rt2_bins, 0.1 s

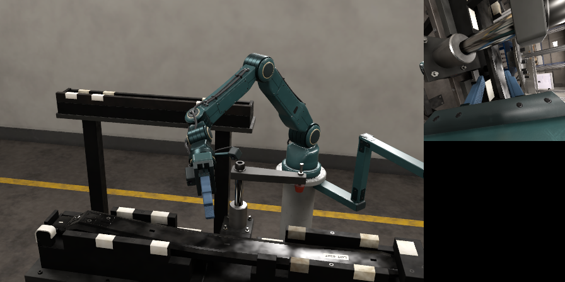R 593 289 46, 41 81 -42, 31 31 90, 44. Camera 1132 1075 622, -52 -75 -40, -82 57 1

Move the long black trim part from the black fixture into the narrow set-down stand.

0 132 136 123 128 128 128 153
